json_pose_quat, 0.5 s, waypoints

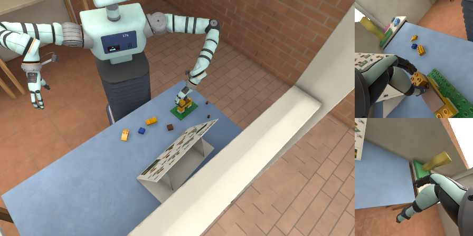R 449 -379 405, 0 0 -100, 94 -34 0, 81, tips 13 -10 103, 18 89 104, 3 89 105. L 439 249 103, 0 0 -100, -38 92 0, 44, tips 12 -11 104, 18 -66 105, 4 -67 106. Camera 1169 -124 1156, -50 24 -83, 36 93 6
{"right": {"position": [0.449, -0.379, 0.405], "rotation": [0.001, -0.820, -0.573, -0.001], "gripper": 0.081, "thumb": [0.013, -0.010, 0.103], "index": [0.018, 0.089, 0.104], "middle": [0.003, 0.089, 0.105]}, "left": {"position": [0.439, 0.249, 0.103], "rotation": [0.001, 0.194, -0.981, 0.002], "gripper": 0.044, "thumb": [0.012, -0.011, 0.104], "index": [0.018, -0.066, 0.105], "middle": [0.004, -0.067, 0.106]}}

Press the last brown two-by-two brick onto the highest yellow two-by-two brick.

{"left": {"position": [0.439, 0.249, 0.108], "gripper": 0.049, "thumb": [0.012, -0.008, 0.104], "index": [0.018, -0.069, 0.105], "middle": [0.004, -0.070, 0.105]}}
